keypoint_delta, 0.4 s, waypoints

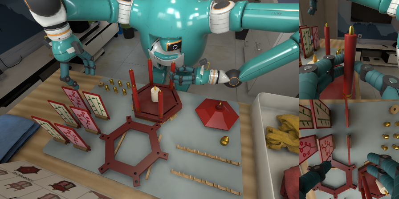R -248 320 401, 0 100 0, 33 0 95, 60, tips 0 -39 145, 12 38 147, -12 38 147. L 76 425 530, -95 6 29, 29 -1 96, 11, tips 0 15 145, 12 -13 146, -12 -14 146. Base. Camera 1340, -5 74 67, 100 7 0

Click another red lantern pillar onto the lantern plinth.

R500500500498500496502500504t500500500i500500500m500500500 L500504500497500490503500510t500475487i500522489m500521490 B500501500
